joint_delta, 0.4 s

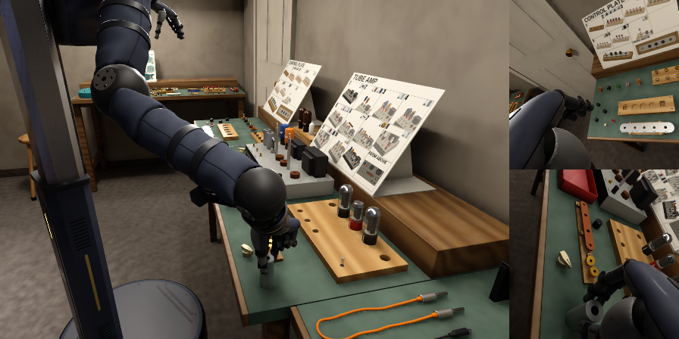R joints -30 27 65 56 77 -85 -113, 70 -615 56, 0 0 -100, 87 49 0, 20, tips 15 28 124, 24 63 125, 6 63 125, -9 40 59, -21 40 54. L joints 33 74 -18 129 63 -84 43, 459 330 454, 0 0 -100, -100 0 0, 96, tips 15 12 123, 21 -106 124, 4 -106 125, -13 -107 122, -28 -104 102. Torso joints 930. Base. Camera -291 -955 450, 64 66 -38, 72 -69 0

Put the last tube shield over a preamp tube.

R485494509540505486527485t501517495i498491497m500492497r499501498l500502498 B500500500
